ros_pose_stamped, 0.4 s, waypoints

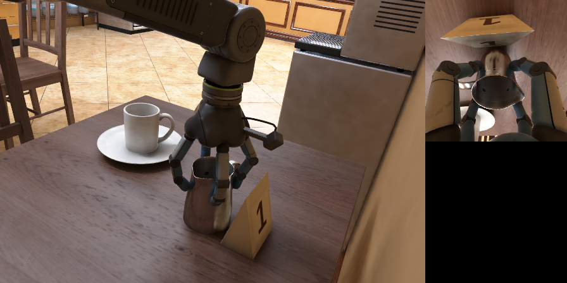R -9 -585 80, 0 0 -100, 7 100 0, 69, tips 0 -43 146, 42 0 147, 0 42 147, -42 0 147. Camera -464 -422 411, 84 -29 -46, -27 -96 11
pose: {position: {x: -0.0085, y: -0.5850, z: 0.0799}, orientation: {x: 0.037, y: 0.999, z: -0.001, w: 0.002}}
gripper: {position: 0.0690}
thumb: {thumb_x: 0.0000, thumb_y: -0.0431, thumb_z: 0.1464}
index: {index_x: 0.0421, index_y: -0.0001, index_z: 0.1465}
middle: {middle_x: -0.0001, middle_y: 0.0419, middle_z: 0.1465}
ring: {ring_x: -0.0421, ring_y: 0.0001, ring_z: 0.1465}

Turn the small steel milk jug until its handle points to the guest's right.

pose: {position: {x: -0.0069, y: -0.5832, z: 0.0923}, orientation: {x: -0.033, y: 0.999, z: 0.000, w: 0.002}}
gripper: {position: 0.0540}
thumb: {thumb_x: 0.0000, thumb_y: -0.0218, thumb_z: 0.1390}
index: {index_x: 0.0098, index_y: -0.0001, index_z: 0.1339}
middle: {middle_x: 0.0000, middle_y: 0.0096, middle_z: 0.1340}
ring: {ring_x: -0.0099, ring_y: 0.0001, ring_z: 0.1340}
